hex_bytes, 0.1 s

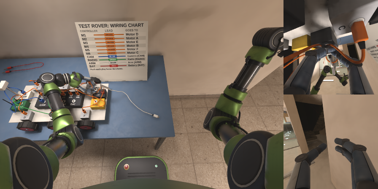R 658 330 485, 77 8 63, -63 2 78, 20, tips 0 -19 145, 12 18 146, -12 18 147. L -292 713 450, 77 63 -13, 33 -21 92, 0, tips 0 8 144, 12 5 141, -12 -16 148. Base. Head -1 60. Camera 1647, 0 87 50, 100 0 0

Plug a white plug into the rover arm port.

800800800800800800D6F8008008008008008008008008007DA80D7E3800800800FFF800800800800800800800800800800800800800800
